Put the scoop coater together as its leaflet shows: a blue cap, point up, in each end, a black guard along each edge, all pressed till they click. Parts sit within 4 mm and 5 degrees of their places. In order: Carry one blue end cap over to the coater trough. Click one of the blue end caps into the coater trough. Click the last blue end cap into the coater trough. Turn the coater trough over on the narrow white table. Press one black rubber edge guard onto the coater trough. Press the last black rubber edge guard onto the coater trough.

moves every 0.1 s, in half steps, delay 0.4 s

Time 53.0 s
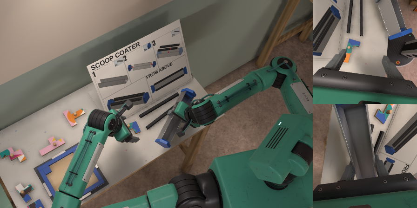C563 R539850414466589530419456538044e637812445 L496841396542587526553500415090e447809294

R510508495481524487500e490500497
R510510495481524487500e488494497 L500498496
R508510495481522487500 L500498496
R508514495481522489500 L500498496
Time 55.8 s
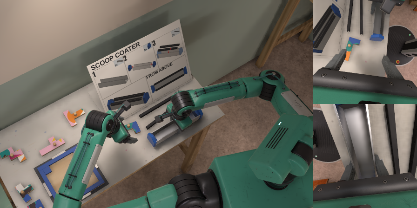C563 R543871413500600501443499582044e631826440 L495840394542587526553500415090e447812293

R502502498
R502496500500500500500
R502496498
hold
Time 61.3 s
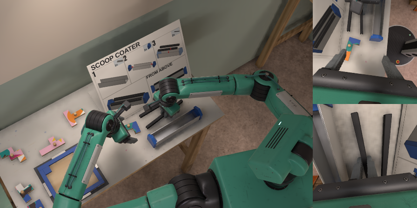C563 R531871427500600501434500575011e623822438 L495840394542587526553500415090e447812293

R522470470500508500500
R529486460500510500500
R532498453498512500500
R527510464498512500500
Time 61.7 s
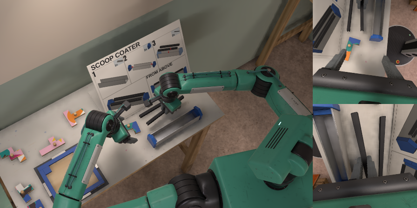C563 R532860426500600501435500576011e623816440 L495840394542587526553500415090e447812293

R516518477
R509518487500502500500
R506514496
R502508498
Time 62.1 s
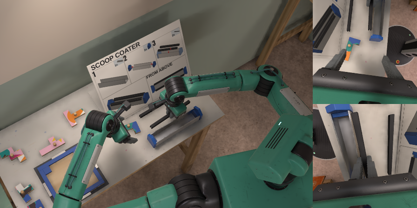C563 R537858418500600500441500581011e627819440 L495840394542587526553500415090e447812293

R502502498
hold
hold
R502500500500502500500
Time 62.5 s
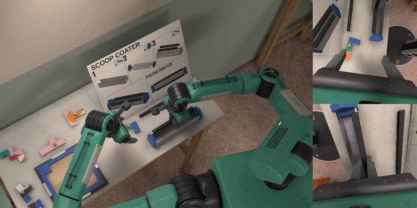C563 R539862416500600500443500582011e627821440 L495840394542587526553500415090e447812293

hold
R502500500
R502502500
hold
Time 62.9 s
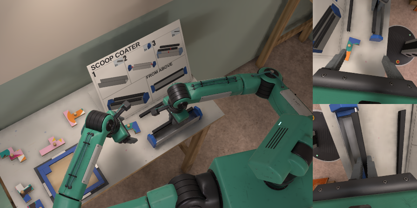C563 R539862416500600500443500582011e627821440 L495840394542587526553500415090e447812293

R504498500502502500500
hold
R502498498500500500500
hold
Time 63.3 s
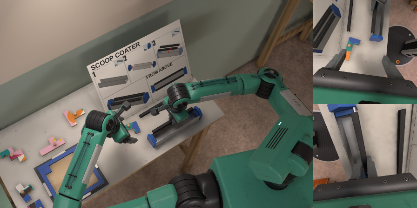C563 R539863416500600500444500583011e628822440 L495840394542587526553500415090e447812293

hold
R502500498
R502502498
R502504498
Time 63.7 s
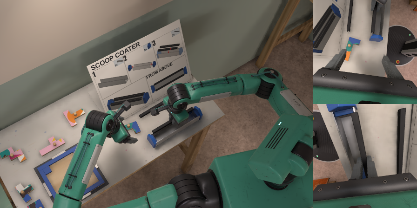C563 R539863416500600500444500583011e627822440 L495840394542587526553500415090e447812293

R502504500
R502506500
R502506498e500498500
R502504498
R502504500
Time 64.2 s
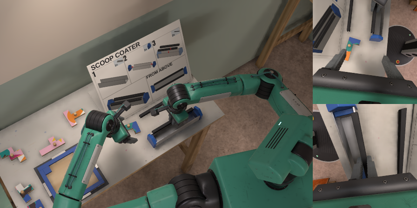C563 R539864416501600501444500583011e627822439 L495840394542587526553500415090e447812293

R502506500
hold
hold
R502504498
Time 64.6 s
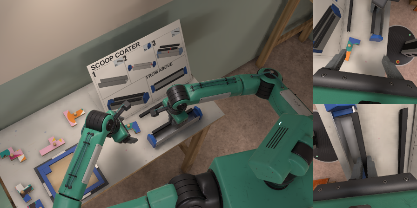C563 R539865416500600500444500583011e628822440 L495840394542587526553500415090e447811293

R502506498
R502508500
hold
R502504500
R502500500
R502498500
R502494500
hold
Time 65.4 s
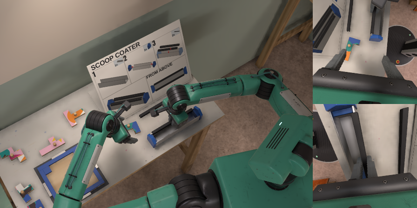C563 R539865416500600500444500583011e628822440 L495840394542587526553500415090e447811293

hold
hold
R502498498
R502500498
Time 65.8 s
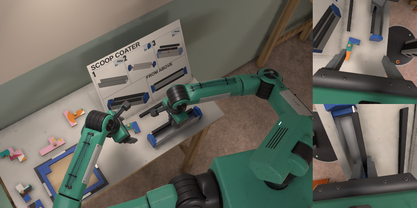C563 R538865416500600500444500583011e628822440 L495840395542587526553500415090e447811293

hold
hold
R502498498500500500516
hold
hold
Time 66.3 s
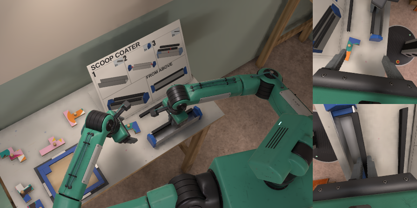C563 R538865416500600500444500583011e628822440 L495840394542587526553500415090e447811293

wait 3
R504490500
R504482500
R500470504
R495466510
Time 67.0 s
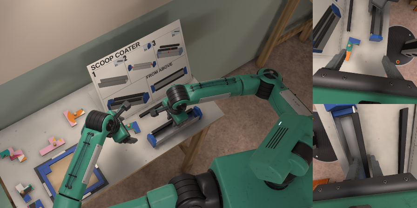C563 R538865416500600500444500583027e627822439 L495840394542587526553500415090e447811293

R484476529500498500500
R474492548500498500494
R467500559
R467504561500498502500
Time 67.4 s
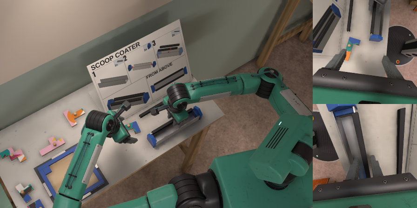C563 R538861417500600500444500583027e627819440 L495840394542587526553500415090e447811293

R468506557e477484494
R472510550
R481522536
R491534517
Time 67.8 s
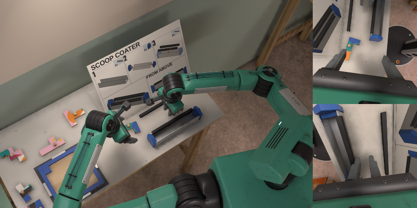C563 R532859428501600500443501582021e623817439 L495840395542587526553500415090e447811293

R498530506
R502520500
R502510498
hold
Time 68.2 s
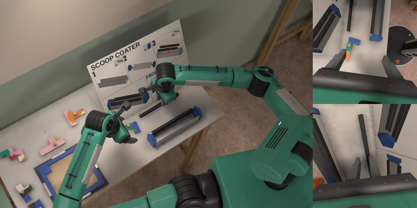C563 R526864438500600500443500582021e619817437 L495840394542587526553500415090e447812293

hold
hold
R502506498
R502516498
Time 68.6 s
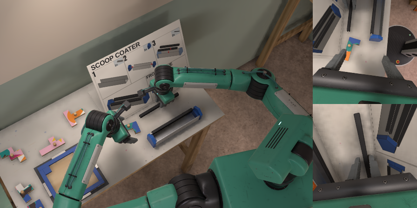C563 R526868438500600500443500582021e619818437 L495840394542587526553500415090e447812293

R502522500
R502520500
hold
R502502498
hold
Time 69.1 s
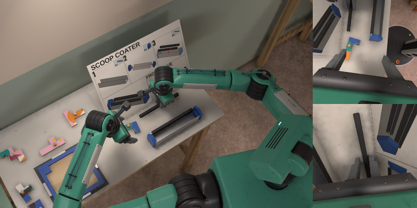C563 R526870438500600500443500582021e619820436 L495840394542587526553500415090e447812293

hold
R504498500500498500479
hold
hold
R502498498
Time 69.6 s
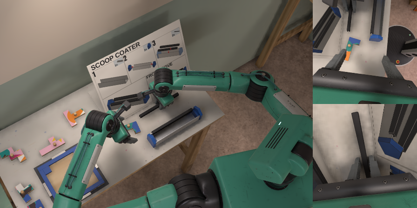C563 R526873438500600500443500582021e619821436 L495840394542587526553500415090e447812293

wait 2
R502490498
R502480498
R502462498
R502448498e494468506
